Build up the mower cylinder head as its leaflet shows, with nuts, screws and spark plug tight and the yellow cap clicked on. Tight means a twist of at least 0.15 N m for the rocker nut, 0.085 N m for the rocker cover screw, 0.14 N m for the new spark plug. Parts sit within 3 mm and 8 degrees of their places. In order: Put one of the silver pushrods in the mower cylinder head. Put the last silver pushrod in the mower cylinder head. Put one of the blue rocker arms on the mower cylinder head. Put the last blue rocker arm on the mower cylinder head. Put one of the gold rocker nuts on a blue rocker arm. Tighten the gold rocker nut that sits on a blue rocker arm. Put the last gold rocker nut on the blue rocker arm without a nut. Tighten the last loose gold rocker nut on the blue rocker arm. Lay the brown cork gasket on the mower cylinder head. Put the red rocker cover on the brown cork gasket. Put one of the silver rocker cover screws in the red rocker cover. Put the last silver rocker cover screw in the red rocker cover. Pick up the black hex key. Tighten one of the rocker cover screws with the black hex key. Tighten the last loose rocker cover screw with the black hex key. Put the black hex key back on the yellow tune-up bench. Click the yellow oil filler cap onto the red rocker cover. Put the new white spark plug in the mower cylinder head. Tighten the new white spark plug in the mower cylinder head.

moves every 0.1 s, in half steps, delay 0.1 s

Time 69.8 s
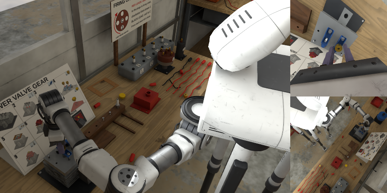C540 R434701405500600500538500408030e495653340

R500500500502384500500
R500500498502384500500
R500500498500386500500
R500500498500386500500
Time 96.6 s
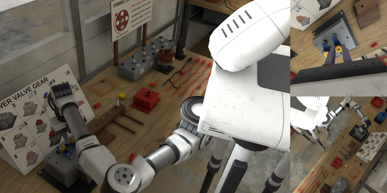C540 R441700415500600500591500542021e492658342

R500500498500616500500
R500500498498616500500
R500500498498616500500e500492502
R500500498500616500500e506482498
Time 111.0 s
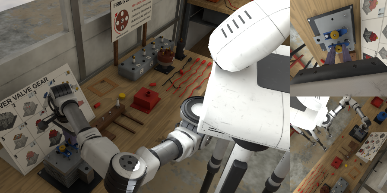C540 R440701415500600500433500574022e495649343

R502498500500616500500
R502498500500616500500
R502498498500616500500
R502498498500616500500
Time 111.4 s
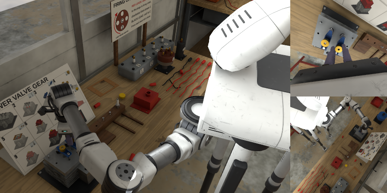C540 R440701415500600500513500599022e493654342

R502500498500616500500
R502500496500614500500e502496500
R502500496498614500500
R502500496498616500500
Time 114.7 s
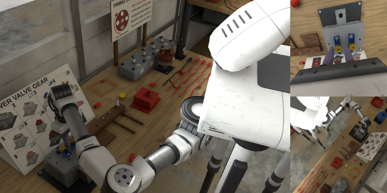C540 R440701414500600500468500405030e493656342

R500498500500384502500
R500500500500384500500
R500502500500384498500
R500500500500386500500
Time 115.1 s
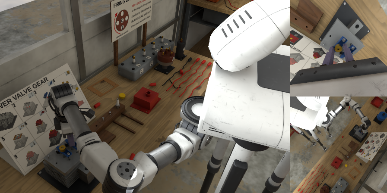C540 R440701414500600500552500415030e494650343

R500498500500386500500
R500498500500384500500
R500500500500384500500
R500500500500384502500e506484500
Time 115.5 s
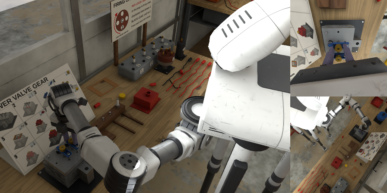C540 R441701414500600499599500484030e496643344

R500498500500384502500e502498498
R500500500502386500500
R498502500502386500500e500502500
R500500500500384500500e500502500
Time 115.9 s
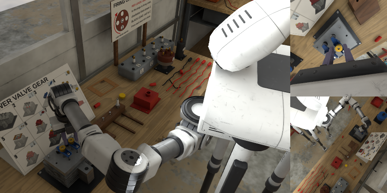C540 R441701414500600500576500565030e496642343

R500500500500384500500e500498502
R500500500500386500500e500500500
R500500500500386500500
R500500500500384500500e498504500
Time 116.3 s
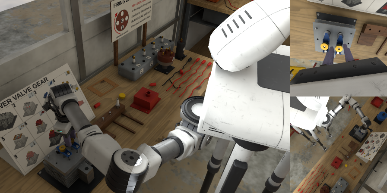C540 R441701415500600500500500600030e497641344

R500500498500384500500e498508498
R500502500500384500500e498508498
R500500500500384500500e498502502
R500500502500386500500
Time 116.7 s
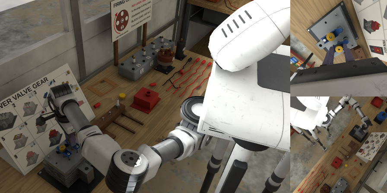C540 R440701415500600500424500564030e496643343

R500500500500386500500e500500500
R500498500500384500500e498504500
R500500500500396500500
R500500500500438500500
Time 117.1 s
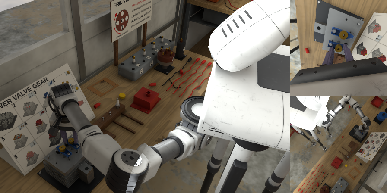C540 R440701415500600500401500487030e497641344

R502500500500478500500
R500500500
hold
R500500500500502500482
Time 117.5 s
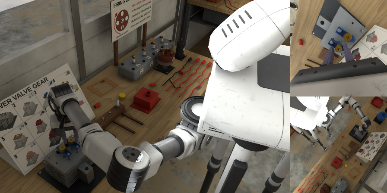C540 R440701415500600500403500477030e497640344

hold
R500500500500500500500
hold
R500500500500510500500
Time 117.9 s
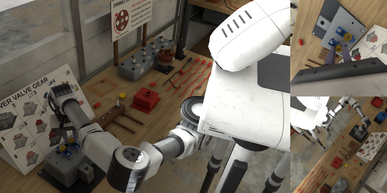C540 R440701415500600500403500478021e497640344

R500500500500552500500
R498500500500594500500
R500500500500612500500
R500500500500616500500e488538495
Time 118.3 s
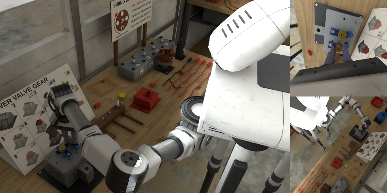C540 R440701415500600500411500545021e496645343

R500500500500616500500
R502500500500616500500
R502500500500616500500
R502500500500616500500
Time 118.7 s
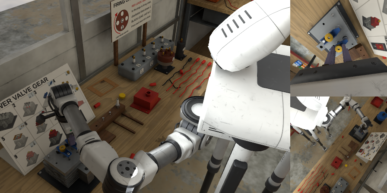C540 R440701415500600500467500594021e494651342

R502500500500614500500
R502500498500614500500
R502500498500616500500e492530501
R502500498500616500500e498504502
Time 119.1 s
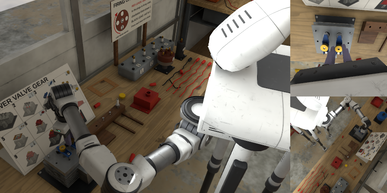C540 R441701415499600500550500587021e493657342

R502500498498616500500e504488498
R502500498498616500500
R502500498498616500500
R502500498498616500500e502492500
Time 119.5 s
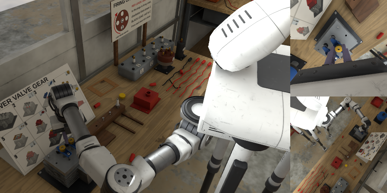C540 R441701415499600500598501518021e492658342

R500500496498616500500
R500500496498614500500
R500500496500614500500e498504502
R498500496500616500500e504482500
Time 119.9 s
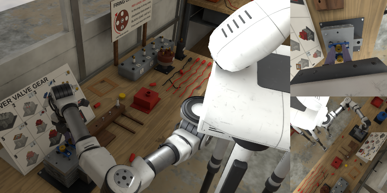C540 R441701415500600501577501437021e492658342

R498500496498616500500
R498500498498614500500
R498500498500614500500e500500500
R498500498500616500500e504484500
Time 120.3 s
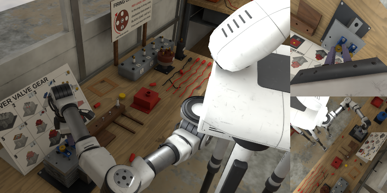C540 R441701415500600501502501400021e492657342

R498500498500616502500
R498500498500604502500
R498500498500562502500
R498500498500522500500
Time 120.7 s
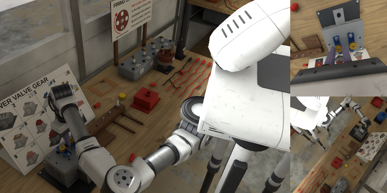C540 R440701415500600501437501422021e492658342

hold
hold
R498500500500498500515
R498500500500498500508
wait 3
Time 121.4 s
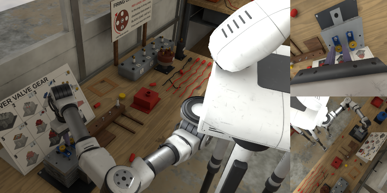C540 R440701415500600500435501424024e492659342

hold
R500500500500488500500
R500500500500448500500
R500500500500410500500
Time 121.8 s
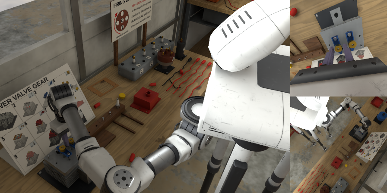C540 R440701415500600501442501418029e492658342

R500500500500392500500
R500500500500390500500
R500500498500390500500
R500500500500388500500
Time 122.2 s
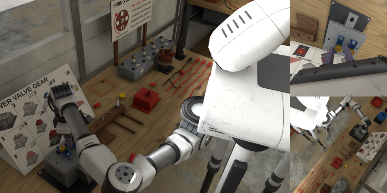C540 R440701414500600500518500402029e494653342

R500500500500388500500
R498500500500388500500
R500500498500390500500
R500500500500390500500e510464505
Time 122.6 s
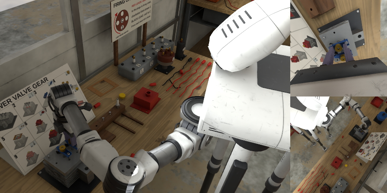C540 R440701414500600500585500447029e495647343

R502500500500388500500
R500498500500388500500e504488502
R500500500500390500500e500504498
R500500500500390500500
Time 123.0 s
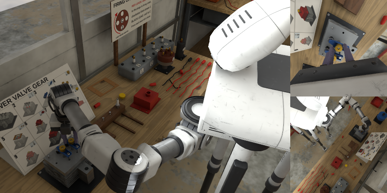C540 R441701414500600499596500528029e496643344

R500500502500388500500e500502498
R500500500500400502500
R500500500500440500500
hold
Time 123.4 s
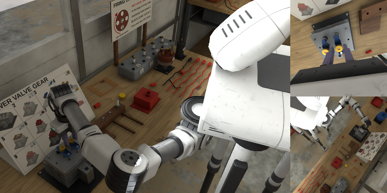C540 R441701414500600499551501586029e497641344

R500500500500498500500
hold
R500500500
R500500500500500500482
hold
R500500500
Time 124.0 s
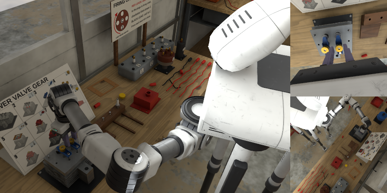C540 R441701414500600500548500588026e497641344

hold
hold
hold
hold
R498500498500528500500
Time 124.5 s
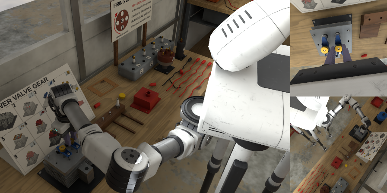C540 R441701415500600500548500588021e497641344

R498500498500570500500
R498500498500596500500
R500500498500604500500
R500500498500604500500
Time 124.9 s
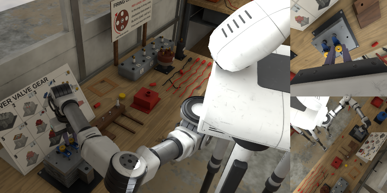C540 R441701415500600499590500543021e495646343

R500500498500604500500
R500500498500604500500
R500500498500606500500
R500498498500604500500
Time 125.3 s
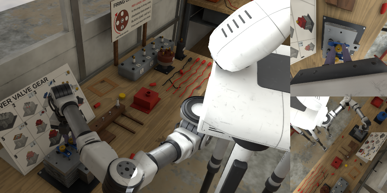C540 R441701414500600500594500466021e494652342

R500498498500604500500
R500500498500604500500
R500500498500604500500
R500500498500604500500e498508500
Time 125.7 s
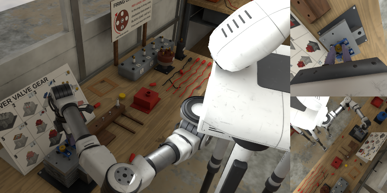C540 R440701415500600500543500410021e493657342

R500500498500604500500e502492500
R500500498500592500500
R500500498500572500500
R502500498500546500500
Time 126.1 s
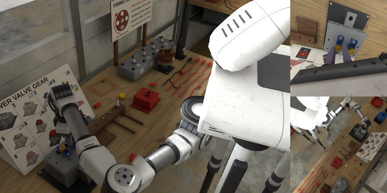C540 R440701415500600500478500402021e493657342

R502500498500520500500
hold
hold
R500500500500500500500
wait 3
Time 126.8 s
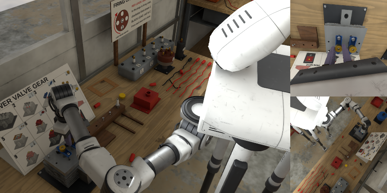C540 R440701415499600501470500405021e492658342

R500500500500500500515
R500500500500500500510
hold
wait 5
R500486498
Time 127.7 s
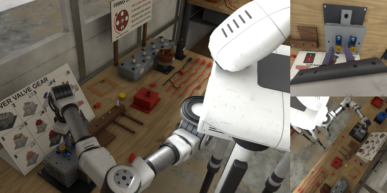C540 R440701415499600501470500405031e492658342

R502472500
R505462516500496498500e499452514
R508462539500490498500e492440526
R512480571500482500500e475454543
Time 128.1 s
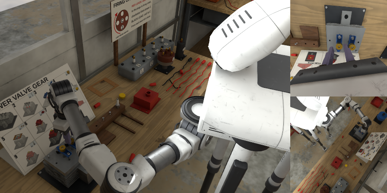C540 R441695417500600500472501404031e492650345

R516502597500476500492e458476558
R519518611500472500500
R519528613500470500500
R521534614500468500500
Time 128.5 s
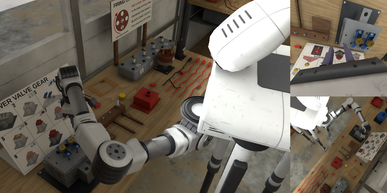C540 R445696438500600500491500400031e482646359

R521534616500468500500
R521534618502470502500
R519534617502470502500
R519534617502468500500
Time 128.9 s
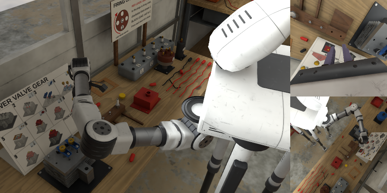C540 R449704463500600500514500401023e472646379

R521536618502468500500
R521538616500470500500
R519536617500470500500
R519534617502470500500
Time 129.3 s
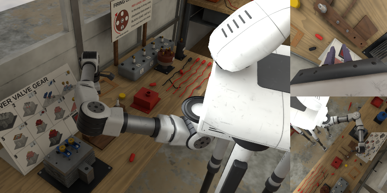C540 R453712489500600499537499407023e467649403

R519532615502468502500
R519532615502468502500
R519534617502470500500
R521534616502470500500
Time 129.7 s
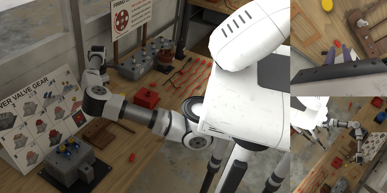C540 R458719514500600500558500418023e469654428

R521536610500470500500
R518542595500474502500
R511548577502478502500
R505540548502486500500
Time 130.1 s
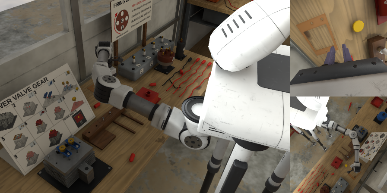C540 R462727536500600499573500432023e476661450

R501532522
R500518506
hold
hold
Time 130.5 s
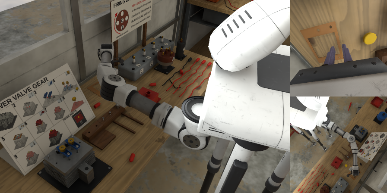C540 R463733541500600500576500435023e478664453

R502512500
R504526500
R504534500
R502534500
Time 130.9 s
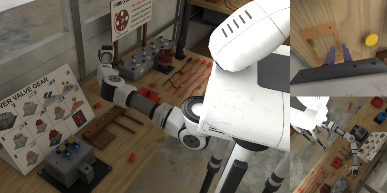C540 R463737541500600500576500435023e478666453

R500522500
hold
hold
R500502500500500500476
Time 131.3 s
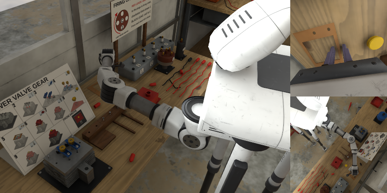C540 R463740541500600500576500435023e478667453

hold
hold
hold
hold
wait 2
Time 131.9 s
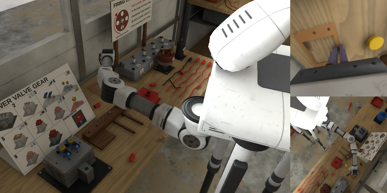C540 R463740541500600500576500435009e478667453

hold
R500488498
R500470494500498500500
R505442476500488500500
R513424457500478500500
R520418433500468500500
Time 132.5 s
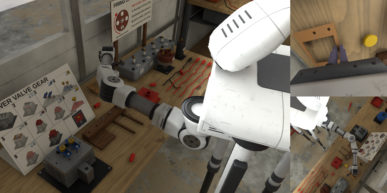C540 R464731538499600500580501440009e475660447

R527420418500460500500
R528426408498456498500
R528432404498454498500
R524436403498450498500
